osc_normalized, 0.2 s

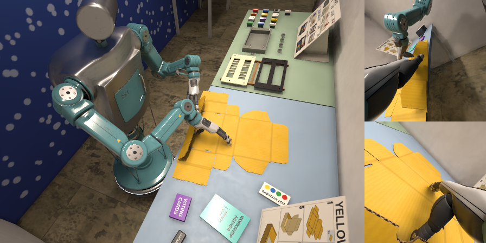R 545 -3 781, 6 0 -100, 100 0 6, 96, tips 17 -37 106, 25 131 110, 4 136 117. L 390 176 798, 7 -13 -99, -45 88 -15, 29, tips 55 -104 74, 26 -141 100, 6 -155 100. Base. Camera 728 -561 1590, -33 57 -75, 91 39 -11

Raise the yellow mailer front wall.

[0.000, 0.000, 0.000, 0.000, 0.000, 0.000, -1.00, 0.000, 0.000, 0.000, 0.000, 0.000, 0.000, 0.000, 0.000, 0.000, 0.016, 0.003, -0.009, 0.000, 0.000, 0.000, 0.40, 0.000, 0.000, 0.000, 0.000, 0.000, 0.000, -0.005, 0.004, 0.010, 0.000, 0.000, 0.000]
